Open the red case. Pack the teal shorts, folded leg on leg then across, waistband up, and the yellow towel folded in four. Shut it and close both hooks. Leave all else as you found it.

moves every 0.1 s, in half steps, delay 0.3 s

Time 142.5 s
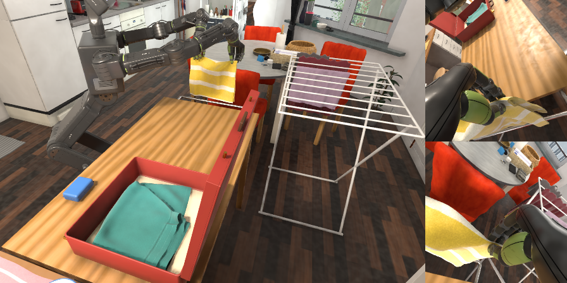C535 R530615598500600500545500589002t514539624i521555626m503557625r488556620l472552609e459586539 L477615616500600500515500599002t515464624i523447626m504446625r488448620l473451609e420593664

hold
hold
hold
hold
hold
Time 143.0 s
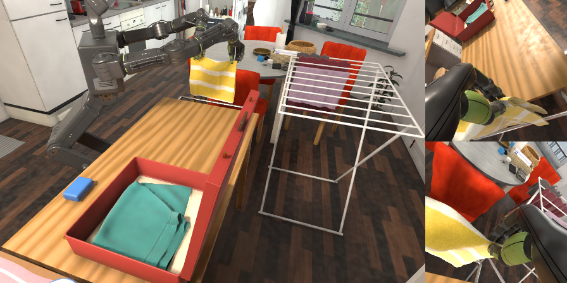C535 R530615598500600500545500589002t514539624i521555626m503557625r488556620l472552609e459586539 L477615616500600500515500599002t515464624i523447626m504446625r488448620l473451609e420593664

B498498500
B493491500
B486480500
B478469500
B471460500
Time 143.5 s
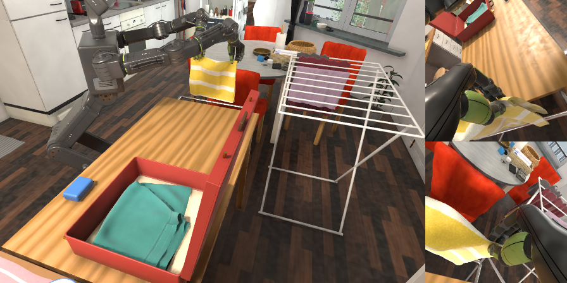C535 R530615598500600500545500589002t514539624i521555626m503557625r488556620l472552609e459586538 L477615616500600500515500599002t515464624i523447626m504446625r488448620l473451609e420593664

B466454501
B463451501
B463450500
B465452500
B468457501
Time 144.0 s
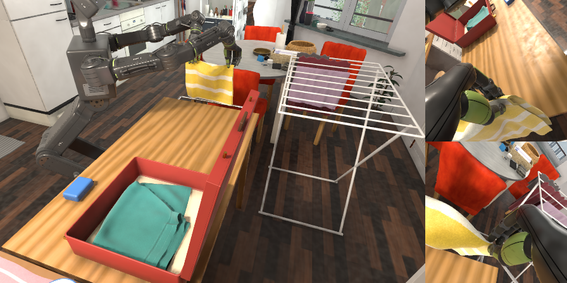C535 R524615578500600500545500589002t514539624i521555626m503557625r488556620l472552609e453586517 L470614595500600500515500599002t515464624i523447626m504446625r488448620l473451609e413593644

B473464501
B480473500
B488484500
hold
hold
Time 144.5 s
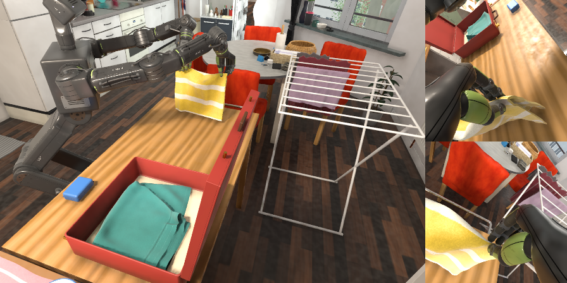C535 R514615549500600500545500589002t514539624i521555626m503557625r488556620l472552609e444586490 L461614566500600501515499599002t515464624i523447626m504446625r488448620l473451609e404593615

hold
hold
hold
L494494494
hold
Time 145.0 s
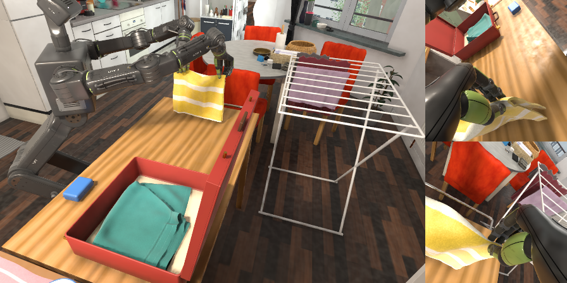C535 R513616546500600500545500590002t514539624i521555626m503557625r488556620l472552609e442586486 L460615564499600500515500599002t515464624i523447626m504446625r488448620l473451609e402593610

hold
hold
hold
hold
hold
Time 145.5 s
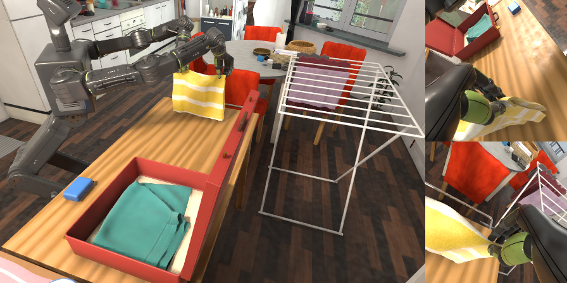C535 R513615545500600500545500589002t514539624i521555626m503557625r488556620l472552609e442586485 L459614563500600500515500599002t515464624i523447626m504446625r488448620l473451609e402593610

hold
hold
hold
hold
hold
